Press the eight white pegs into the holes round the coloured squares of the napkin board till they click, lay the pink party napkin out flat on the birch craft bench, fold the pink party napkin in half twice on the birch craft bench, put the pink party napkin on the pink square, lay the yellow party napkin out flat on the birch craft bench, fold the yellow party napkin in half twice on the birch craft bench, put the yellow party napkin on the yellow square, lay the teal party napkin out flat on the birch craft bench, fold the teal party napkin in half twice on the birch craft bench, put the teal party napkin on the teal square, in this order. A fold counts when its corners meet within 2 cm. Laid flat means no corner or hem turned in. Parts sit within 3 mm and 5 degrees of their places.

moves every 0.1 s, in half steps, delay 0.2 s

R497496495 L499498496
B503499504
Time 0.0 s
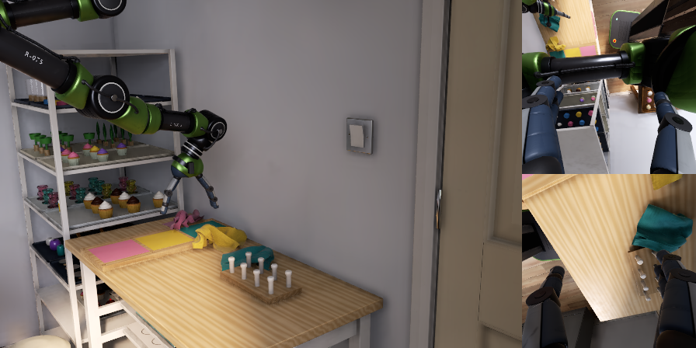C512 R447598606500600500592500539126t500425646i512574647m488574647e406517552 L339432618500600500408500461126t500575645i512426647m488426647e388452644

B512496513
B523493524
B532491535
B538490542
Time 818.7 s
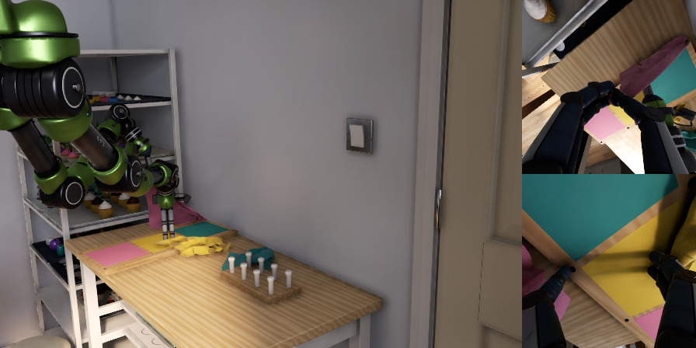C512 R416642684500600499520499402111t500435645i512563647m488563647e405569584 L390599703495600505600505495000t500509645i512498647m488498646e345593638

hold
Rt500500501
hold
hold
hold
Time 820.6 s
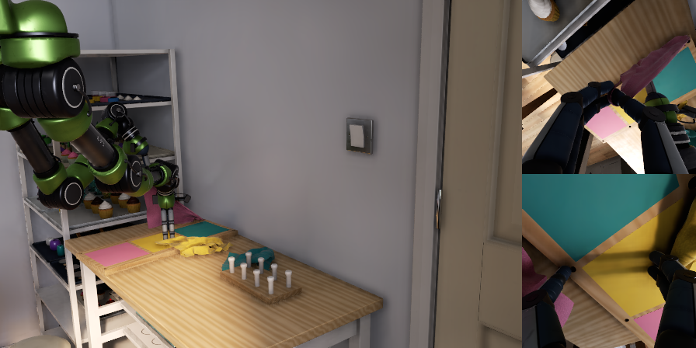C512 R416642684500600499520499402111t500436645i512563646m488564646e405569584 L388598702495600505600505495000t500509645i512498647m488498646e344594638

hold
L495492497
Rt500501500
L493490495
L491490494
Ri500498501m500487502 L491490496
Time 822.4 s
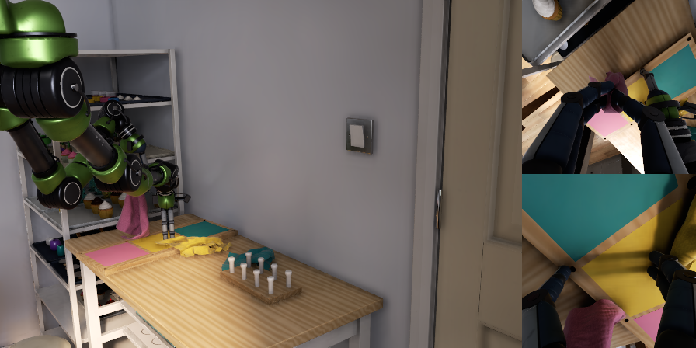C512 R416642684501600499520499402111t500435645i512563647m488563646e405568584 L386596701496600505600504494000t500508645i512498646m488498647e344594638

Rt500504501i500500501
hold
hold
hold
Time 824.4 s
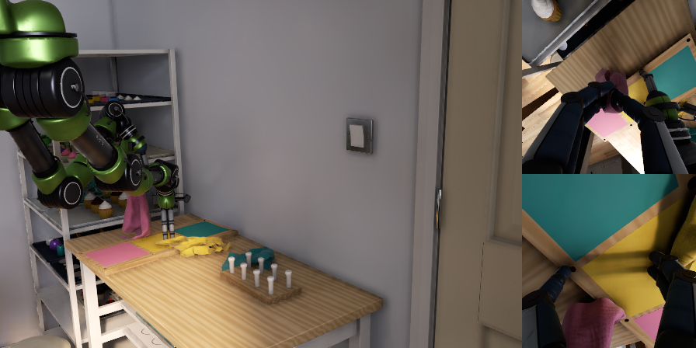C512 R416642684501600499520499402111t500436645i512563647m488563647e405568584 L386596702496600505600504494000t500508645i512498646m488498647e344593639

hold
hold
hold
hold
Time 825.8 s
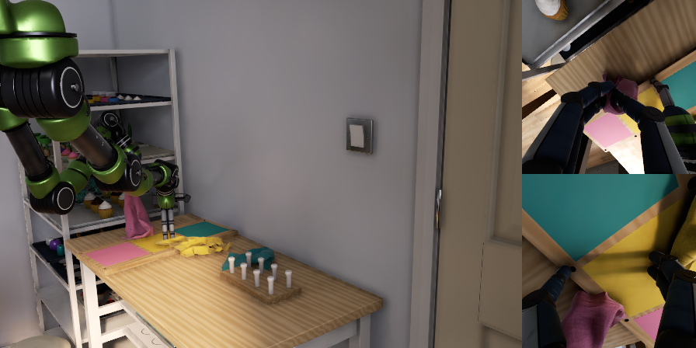C512 R416642684501600499520499402111t500436646i512563647m488563647e405568584 L379606704495600507600505499000t500508645i512498646m488498647e339597633

L465558479500490500500
Rm500485503 L466558477500490500500
L466558475502490500500
L464556475502490500500
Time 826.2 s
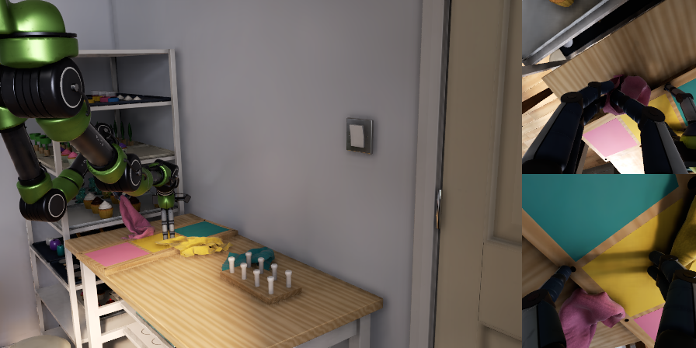C512 R416642684501600499520499402111t500436645i512563647m488563647e405568584 L373616701495600507600505505000t500507645i512498646m488498647e335600624

L463556472
L463554470
L463552470500498500500
L463550470
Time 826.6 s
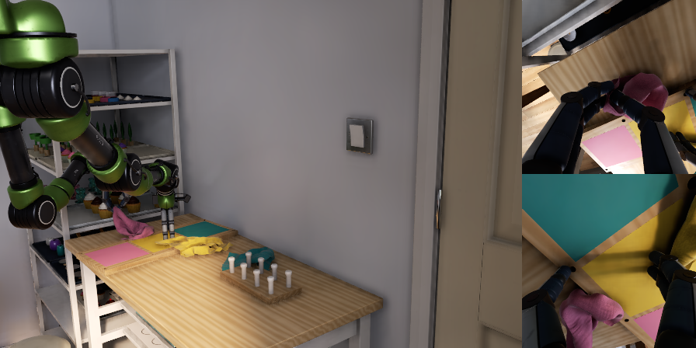C512 R416642684501600499520499402111t500436645i512563647m488563647e405568584 L367626697495600507599505511000t500507645i512498647m488498647e331602615

L462548468
L460546466
L462544466
L467538471
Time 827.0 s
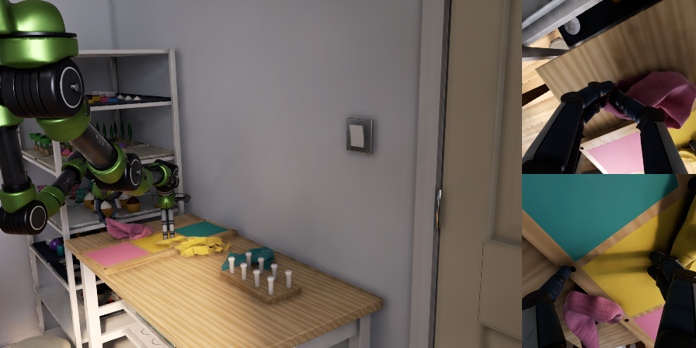C512 R416642684501600499520499402111t500436645i512563647m488563647e405568584 L360634692495600507599504512000t500507645i512498647m488498647e328603606

Rt500507502 L476532479500500502500
Ri500499501 L486520487
hold
hold
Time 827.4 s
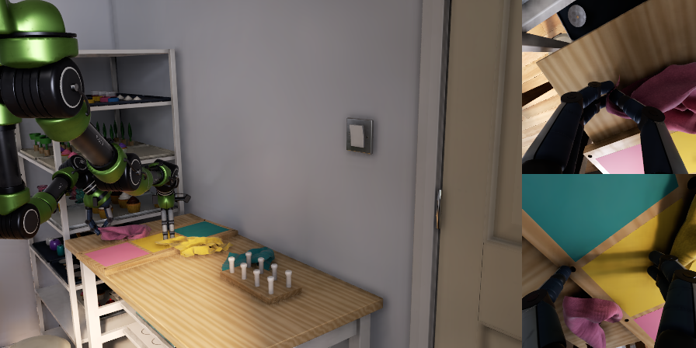C512 R416642684501600499520499402111t500435645i512563647m488563647e405568584 L354641686495600507599504512000t500507645i512498647m488498647e326604598

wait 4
Rt500507503
R503508496500500500500
R503518486502500502500t500508502m500484502
R501518484m500486502
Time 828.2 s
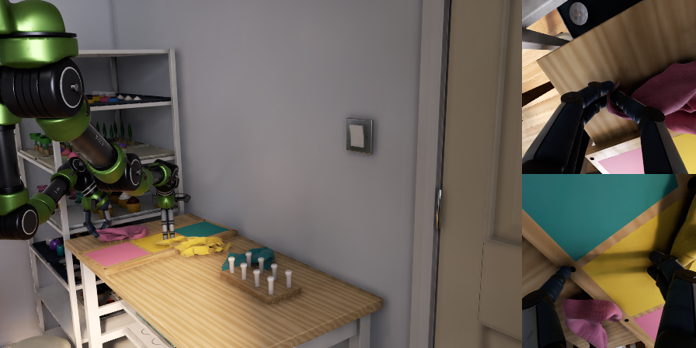C512 R416642684501600499520499402111t500435645i512563647m488563647e405568584 L353642686494600507599505512000t500507645i512498647m488498647e326604597

R502510482
R499500484i500501499
R500490488t500504501m500491501
R499486494m500495501 L498500498
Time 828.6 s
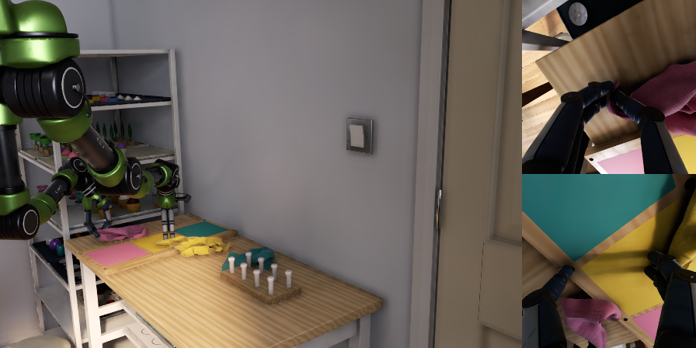C512 R416642683500600499520499402104t500439646i512561648m488558647e405570582 L354642686494600507599505512000t500507645i512498647m488498647e326604597

R498486498t500498499m500500501
Rt500495499m500510499
Rt500494498m500511498
Rm500510498
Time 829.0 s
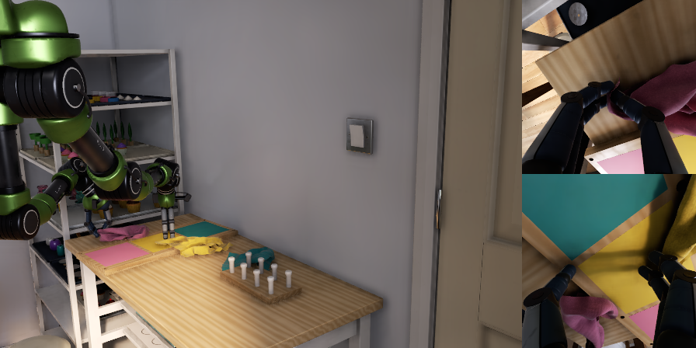C512 R416640682500600499520499402098t500442647i512563647m488551649e405573580 L354642686494600507599505512000t500507645i512498646m488498647e326604597

hold
Rt500499500
hold
hold
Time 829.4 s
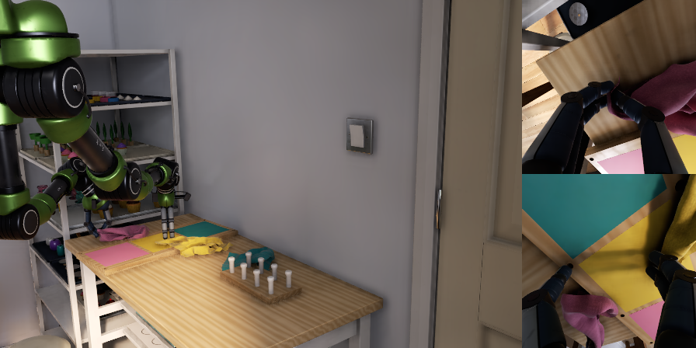C512 R416640682500600500520500402109t500436645i512563646m488562647e405573580 L353642686494600507599505512000t500507645i512498646m488498647e326604596

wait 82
R500496498 L500496498
R500490498e500490500 L500490498e500492502
R500478498e500478500 L500478498e500480502
R499464496e500466500 L498466498e500466502
R499454496e500454500 L498454498e500456502
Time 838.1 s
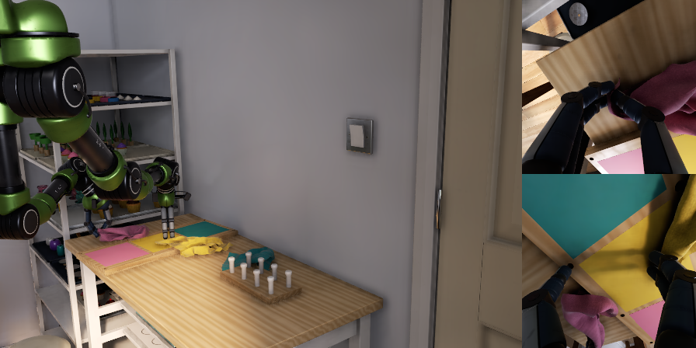C512 R416639682500600500520500402110t500436646i512563646m488563647e405573580 L353641686494600507599505512000t500507645i512499646m488498647e326603597

R499442496e500450500 L499442496e502450502
R499436496e500448500 L501434496e501448504
R498438498e500446502 L500438498e501448504
R500442498e500446502 L500442498e501448504
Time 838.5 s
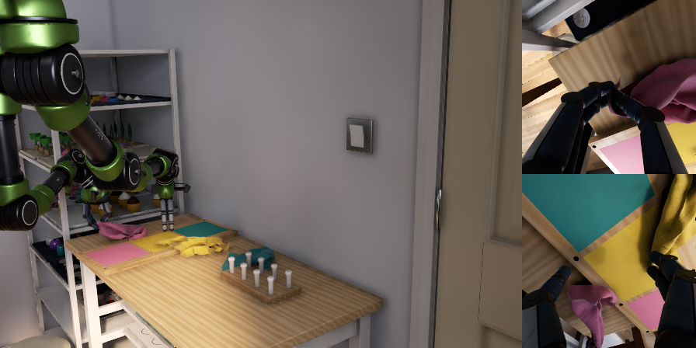C512 R416631682500600500520500402110t500436646i512563646m488563647e405566580 L353634686494600507599505512000t500507645i512499646m488498647e326597597

R500444498e502446502 L498446498e502448502
R500448498e502446502 L498448498e500448502
R501450496e500446502 L498450498e500448502
R499448496e500446502 L501448496e500448502
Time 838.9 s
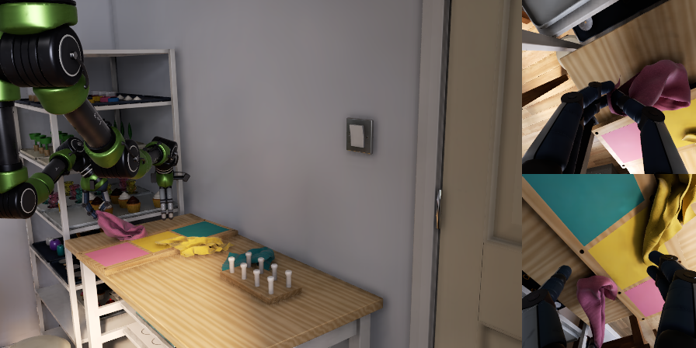C512 R416621682500600500520500402110t500436646i512563646m488563647e405558580 L353624686494600507599505512000t500507645i512499646m488498647e326588597

R499446496e500446502 L501448496e500448502
R498444498e500446502 L500444498e500448502
R498446498e500446502 L498446498e500448502
R500448498e502444502 L498448498e500448502
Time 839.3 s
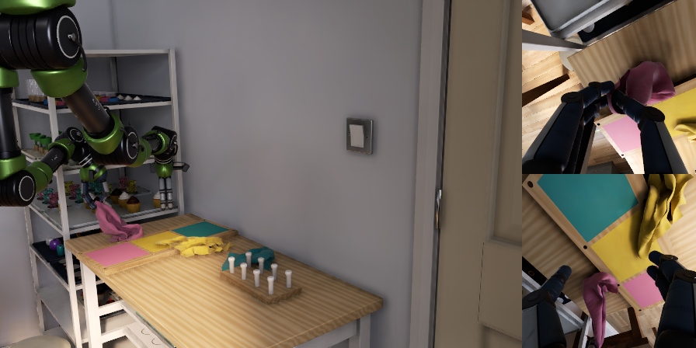C512 R416613682500600500520500402110t500436646i512563646m488563647e405549580 L353615686494600507599505512000t500507645i512499646m488498647e326580597

R500448498e502444502 L498448498e500448502
R501446496e502446502 L500446498e500448502
R499446496e500446502 L500446498e500448502
R499446496e500446502 L501446496e500448502
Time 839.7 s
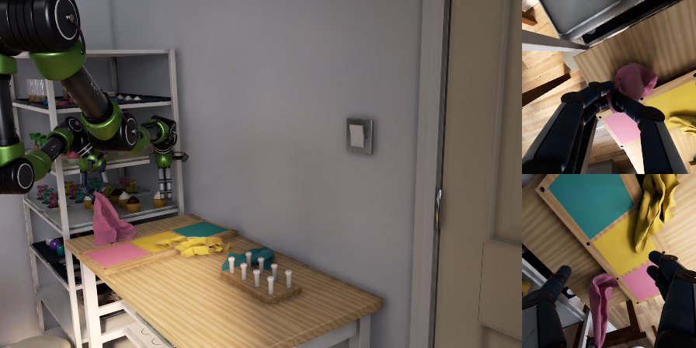C512 R416604682500600500520500402110t500436646i512563646m488563647e405540580 L353607686494600507599505512000t500507645i512499646m488498647e326571597

R498446498e500446502 L499446496e500448502
R498446498e502446502 L499448496e500448502
R500448498e502446502 L498448498e500448502
R501448496e502446502 L500448498e502448502
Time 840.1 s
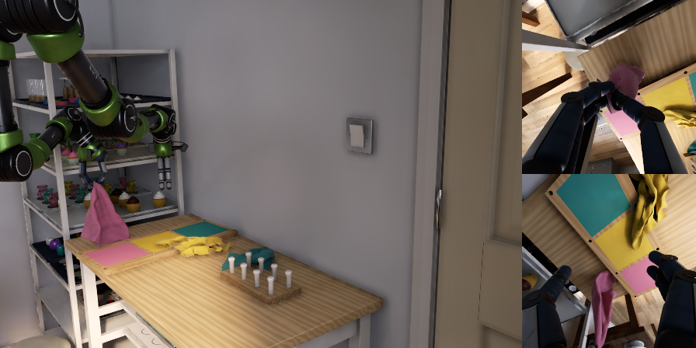C512 R416596682500600500520500402110t500436646i512563646m488563647e405532580 L353598686494600507599505512000t500507645i512499646m488498647e326562597

R501450496e502444502 L500450498e500448502
R499458496e501442504 L500458498e500446500
R499470496e501456504 L499470496e500460500
L499484496
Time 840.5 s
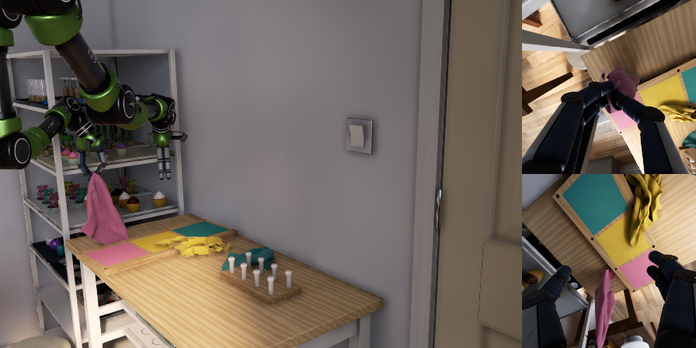C512 R416587682500600500520500402110t500436646i512563646m488563647e405523580 L353590686494600507599505512000t500507645i512499646m488498647e326554597

hold
hold
hold
hold
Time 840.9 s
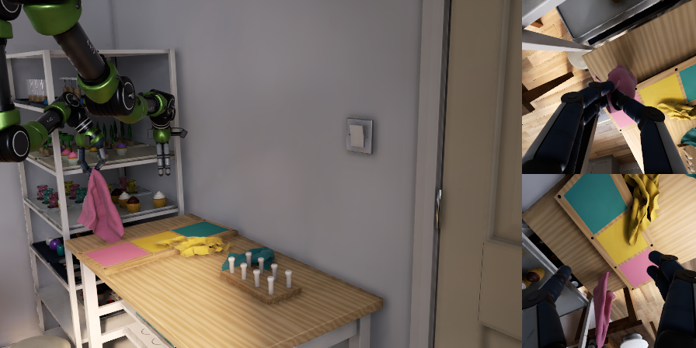C512 R416585682500600500520500402110t500436646i512563646m488563647e405518580 L353587686494600507599505512000t500507645i512499646m488498647e326549596

hold
hold
hold
hold
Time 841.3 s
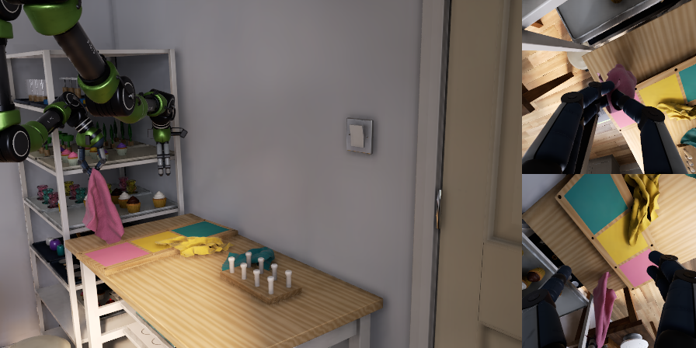C512 R416585682500600500520500402110t500436646i512563646m488563647e405518580 L353587686494600507599505512000t500507645i512499646m488498647e326549596

hold
hold
hold
hold
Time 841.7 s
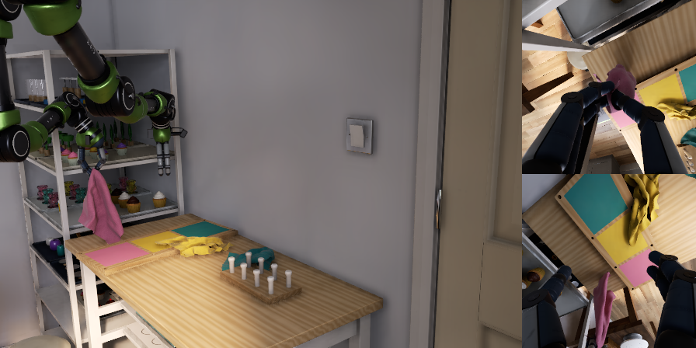C512 R416585682500600500520500402110t500436646i512563646m488563647e405518580 L353587686494600507599505512000t500507645i512499646m488498647e326549596

hold
hold
hold
R514492482500496500500t500502500i500497500m500499500 L509484484500506498500
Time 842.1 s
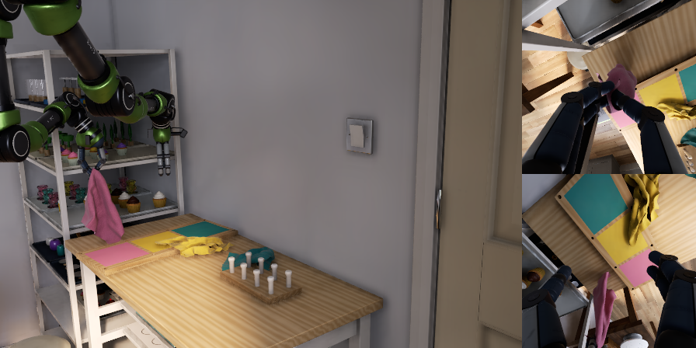C512 R416585682500600500520500402110t500436646i512563646m488563647e405518580 L353587686494600507599505512000t500507645i512499646m488498647e326549596

R529488465500494500500t500511500i500489500m500490500 L518470469499514496500
R546482442500492500500t500512500i500488500m500489500 L530454453500524492500
R557476428502490498500t500512500i500488500m500489500 L538444442500530492500
R565474417502490498500t500511500i500488500m500489500 L544438433498534489500
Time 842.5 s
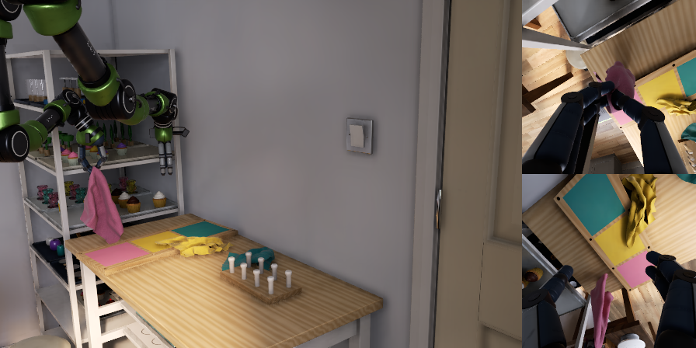C512 R419584679500600500522500403099t500441646i512557647m488558647e406520578 L355585684496600507600504507000t500507645i512499646m488498647e326549595

R570478414500490500500t500512500i500488500m500489500 L547438430498536491500i500525484
R572486412500490500500t500511500i500495500m500489500 L552448425497532493500
R573494410498490500500t500505500i500495500m500496500 L557462419499528496500
R573502408498490500500t500504500i500496500m500495500 L562476412498526498500
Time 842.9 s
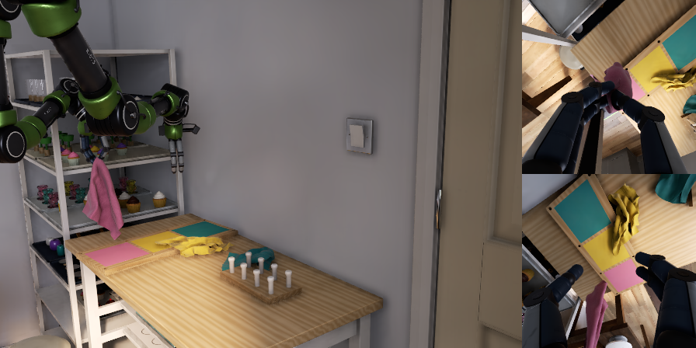C512 R430580666500600501528501404071t500456646i512543646m488545647e409529567 L363575673502600507599499488000t500507645i512499646m488498647e325548593

R574508407498492500500t500504499m500498499 L565484407500526500500
R574508407500492500500t500513498i500490499m500490499 L564490405500524500500
R574508405500492500500t500504500i500497500m500497500 L562494404500524500500t500468479
R574508405500490500500t500497500i500501500m500499500 L559496406500524500500
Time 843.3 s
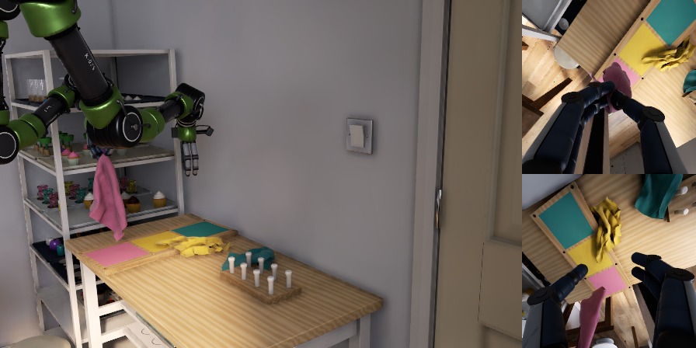C512 R443581651500600500533500406060t500462645i512539646m488539647e413535557 L374571659504600506596498473000t500507644i512499646m488498647e322548588

R572512404t500493501m500503500 L559496408500524500500
R572512404498492500500m500502500 L561498408500524500500
R572512406498492500500i500501500 L565498411500522500500
R569510408500492500500 L567498409500524500500
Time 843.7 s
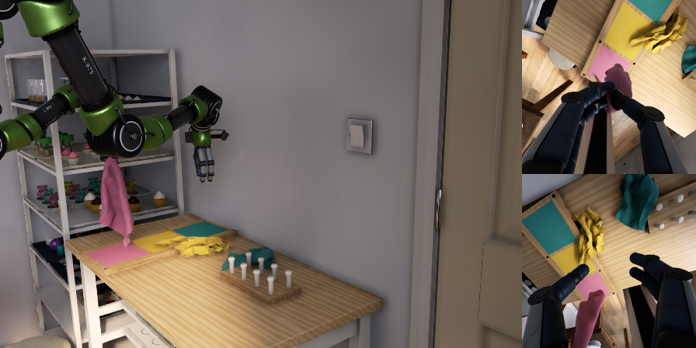C512 R455583635500600501537501407059t500462645i512538646m488537646e415539548 L384570643504600506591499460000t500506644i512499646m488498647e316547585

R567510409500492500500 L569500408500524500500
R564508413 L570500406500526500500m500527483
R561506416498496500500 L572500404500526500500
R557506418498496500500 L572502406500526500500
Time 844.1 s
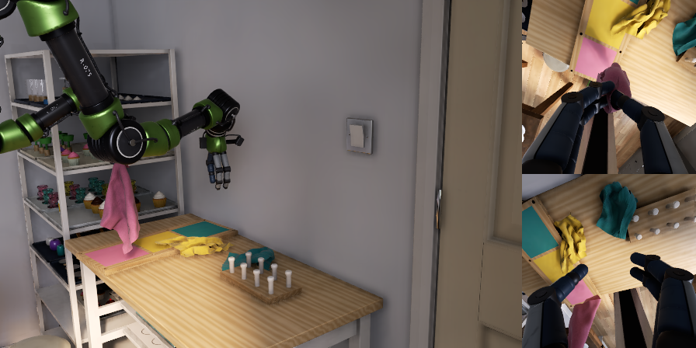C512 R468584620500600501542501409060t500461645i512538646m488538646e418541540 L396570629504600506585500448000t500506644i512499646m488497647e312547589

R555508419 L573504408498526500500
R553508417500496500500 L575506411498526502500
R553508417 L575504411498526502500
R553508417500496500500 L575502411500526502500
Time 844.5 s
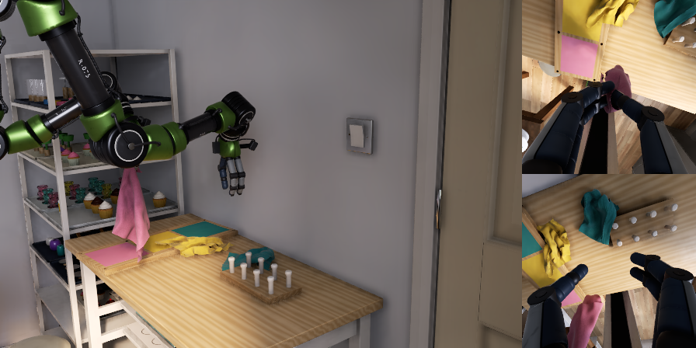C512 R478586607500600501544501410060t500461645i512538646m488538646e420542535 L408571613504600506576501435000t500506644i512499646m488497647e316548596

R553508419 L573502408500526500500
R553506419 L573500408500526500500
R553504417498498500500 L573500408498526500500
R553506417498496500500 L575500411498526500500
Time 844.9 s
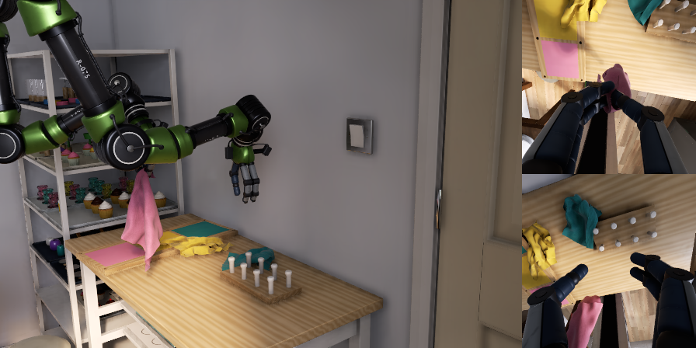C512 R487587593500600501545501411060t500461645i512538646m488538646e422542531 L421572598503600506566502425000t500506644i512499646m488497647e327549600

R553508417 L575504411498526502500
R553508417 L575504411500526502500
R553506419500498500500 L573502410500526502500
R544504431 L562500423498522500500
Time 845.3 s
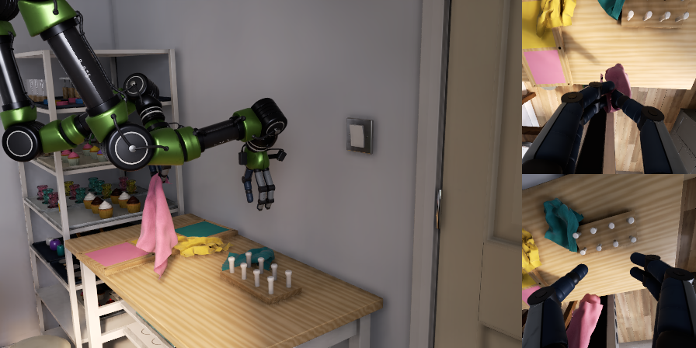C512 R496589579500600501547501412060t500461645i512538646m488538646e426541527 L434572584503600505554503416000t500506644i512499646m488497647e341548599

R533502447498498500500 L547500440498516500500
R518498469 L525500464498510498500
hold
hold
